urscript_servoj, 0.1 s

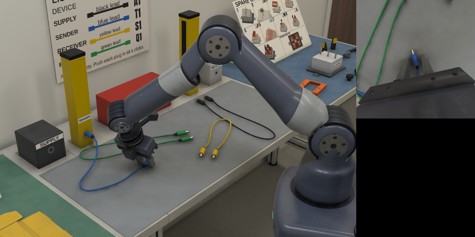R joints -6 55 71 -27 66 127, 563 -41 816, -13 -43 -89, -96 29 0, 31. Torso joints 455. Base. Camera 147 1142 1660, 23 -84 -49, -97 -25 -1
servoj([-0.1014, 0.9671, 1.2457, -0.4659, 1.1603, 2.2090])
rq_move(184)
set_torso([0.455])
set_base([0.000, 0.000, 0.0000])

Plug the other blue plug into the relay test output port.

servoj([-0.1016, 0.9668, 1.2451, -0.4659, 1.1624, 2.2085])
rq_move(255)
set_base([0.000, 0.000, -0.0001])
